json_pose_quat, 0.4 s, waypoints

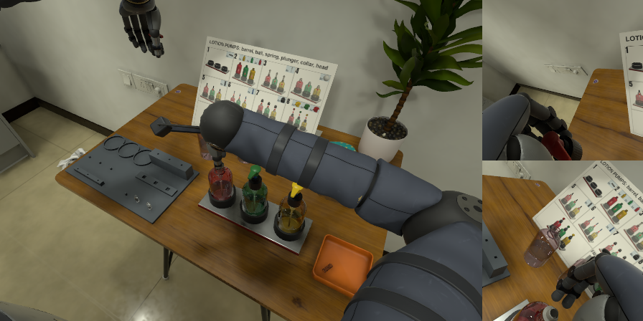R 510 14 167, 2 9 -100, 93 37 5, 20, tips 15 29 124, 23 65 125, 6 65 125, -10 40 65, -22 40 58. L 652 234 331, 0 0 -100, -71 -70 0, 21, tips 15 -28 124, 21 -65 126, 4 -62 125, -13 -57 121, -28 -60 109. Base. Camera 136 -197 604, 64 27 -72, 37 -93 -1
{"right": {"position": [0.510, 0.014, 0.167], "rotation": [0.015, -0.560, -0.827, -0.041], "gripper": 0.020, "thumb": [0.015, 0.029, 0.124], "index": [0.023, 0.065, 0.125], "middle": [0.006, 0.065, 0.125], "ring": [-0.010, 0.040, 0.065], "little": [-0.022, 0.040, 0.058]}, "left": {"position": [0.652, 0.234, 0.331], "rotation": [0.001, 0.922, -0.387, -0.001], "gripper": 0.021, "thumb": [0.015, -0.028, 0.124], "index": [0.021, -0.065, 0.126], "middle": [0.004, -0.062, 0.125], "ring": [-0.013, -0.057, 0.121], "little": [-0.028, -0.060, 0.109]}, "base": [0.000, 0.000, 0.000]}

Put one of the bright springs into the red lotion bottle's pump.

{"right": {"position": [0.508, 0.015, 0.178], "rotation": [0.014, -0.565, -0.824, -0.047], "gripper": 0.034, "thumb": [0.015, 0.020, 0.124], "index": [0.023, 0.073, 0.125], "middle": [0.006, 0.074, 0.125], "ring": [-0.010, 0.040, 0.066], "little": [-0.021, 0.040, 0.059]}, "left": {"gripper": 0.006, "thumb": [0.019, -0.048, 0.119], "index": [0.021, -0.047, 0.119], "middle": [0.004, -0.059, 0.124], "ring": [-0.013, -0.058, 0.121]}}
